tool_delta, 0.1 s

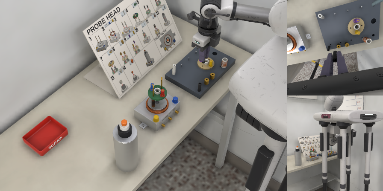R 204 1089 1130, 0 100 0, 64 0 77, 11. Base. Camera 1258, -1 76 65, 100 1 0

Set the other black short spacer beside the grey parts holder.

R492541530499500500496
